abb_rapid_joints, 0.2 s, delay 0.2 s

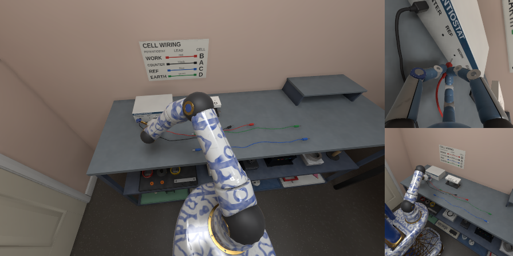R joints -14 56 35 99 56 -57 10, 640 298 60, 84 -2 -55, 26 -86 43, 4, tips 0 -13 146, 3 1 142, -11 7 146. Torso joints 586. Base. Camera 17 144 726, 64 -7 -77, -11 -99 0
MoveAbsJ [-13.5,56.2,35.0,99.4,56.3,-56.6,10.4], vmax, fine, tool0;
g_MoveTo 3.5;
Set_thumb [0.0,-12.9,145.7];
Set_index [2.6,1.3,141.5];
Set_middle [-11.5,7.2,146.0];
Set_torso [586.4];
Set_base [0.0,0.0,0.0];

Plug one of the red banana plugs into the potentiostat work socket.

MoveAbsJ [-13.7,57.5,34.5,98.1,55.3,-56.4,10.7], vmax, fine, tool0;
g_MoveTo 0.0;
Set_thumb [-1.0,-1.9,139.7];
Set_index [2.6,2.2,141.5];
Set_middle [-1.5,-6.8,137.0];
